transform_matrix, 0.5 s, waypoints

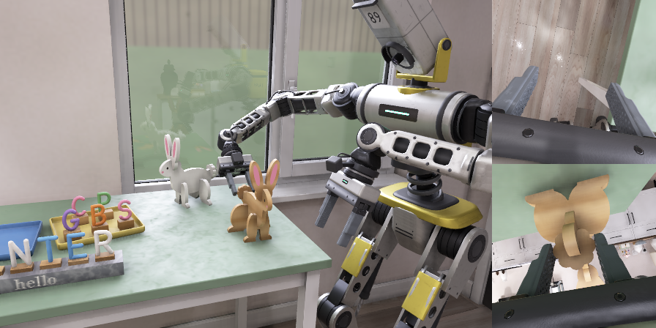R 395 -293 863, 17 81 -56, -98 21 1, 47. L 421 114 909, 38 -9 -92, -21 -98 1, 80. Base. Camera 967 653 1267, -50 -82 -28, -86 52 2
right matrix: -0.125 -0.978 0.167 0.395 -0.541 0.209 0.815 -0.293 -0.832 0.011 -0.555 0.863; gripper: 0.047
left matrix: 0.899 -0.211 0.384 0.421 -0.190 -0.978 -0.092 0.114 0.395 0.010 -0.919 0.909; gripper: 0.080
base: 0.000 0.000 0.000

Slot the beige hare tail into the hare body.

right matrix: -0.126 -0.978 0.167 0.395 -0.546 0.209 0.811 -0.293 -0.828 0.011 -0.561 0.862; gripper: 0.060
